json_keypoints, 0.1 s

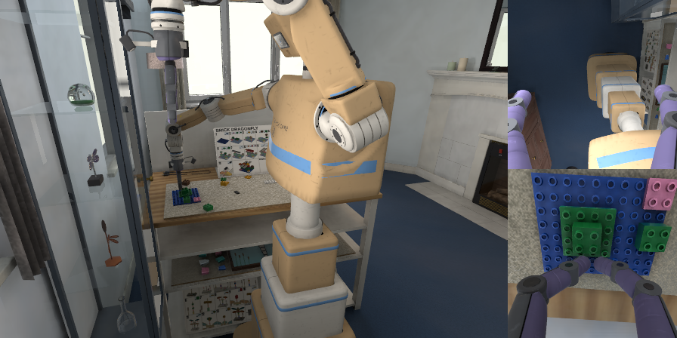R 427 -531 66, 0 0 -100, -6 100 0, 3, tips 0 -10 146, 0 9 147. L 397 182 546, 4 0 -100, 0 -100 0, 126, tips 0 75 146, 0 -74 147. Base. Camera 375 804 641, -22 -91 -35, -97 23 -1
{"right": {"points": [427.4, -530.7, 185.7, 428.0, -542.0, 65.7, 426.5, -519.2, 65.8], "thumb": [0.0, -10.3, 145.7], "index": [0.0, 9.2, 146.6]}, "left": {"points": [392.3, 182.3, 665.5, 397.4, 109.3, 545.6, 397.5, 255.4, 545.6], "thumb": [0.0, 74.5, 146.0], "index": [0.0, -74.1, 146.5]}, "base": [0.0, 0.0, 0.000]}

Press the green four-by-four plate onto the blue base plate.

{"right": {"points": [400.8, -539.0, 193.6, 401.2, -550.2, 73.6, 399.7, -527.0, 73.7], "thumb": [0.0, -10.5, 145.8], "index": [0.0, 9.9, 146.1]}, "left": {"points": [392.0, 182.2, 665.5, 397.2, 109.1, 545.6, 397.2, 255.2, 545.6]}}
